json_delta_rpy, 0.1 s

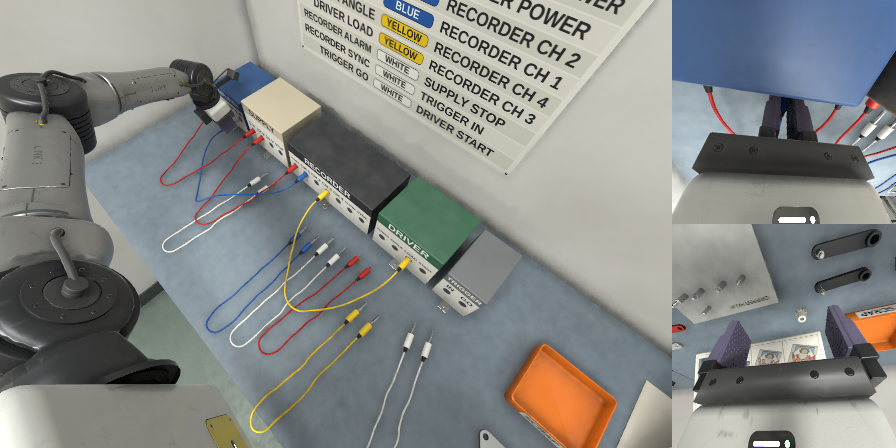R 356 -446 957, 0 0 -100, 0 100 0, 94. L 386 762 879, 21 2 -98, 9 -100 0, 12. Base. Head 50 62. Camera 201 49 1511, 30 36 -88, 77 -64 0

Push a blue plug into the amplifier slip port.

{"left": {"position": {"x": 2.3, "y": 0.2, "z": 0.0}, "grip": 0.00}}
